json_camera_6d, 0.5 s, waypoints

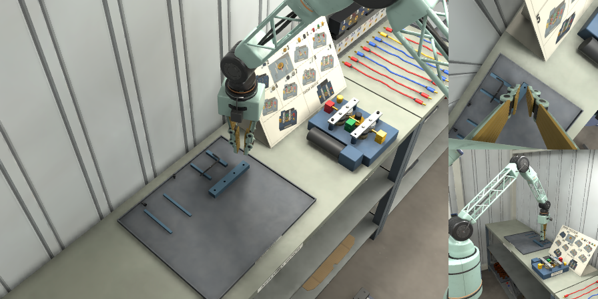R 55 -12 1608, 3 64 77, 96 19 -20, 19. Base. Camera 2099, -3 -65 -76
{"arm": {"position": [0.055, -0.012, 1.608], "rotation": [0.276, -0.743, 0.609, 0.961, 0.193, -0.199], "gripper": 0.019}, "base": [0.000, 0.000, 0.000]}

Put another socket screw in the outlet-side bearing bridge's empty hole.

{"arm": {"position": [-0.074, 0.025, 1.597], "rotation": [-0.388, -0.710, 0.588, 0.922, -0.303, 0.243], "gripper": 0.019}, "base": [0.000, 0.000, 0.000]}
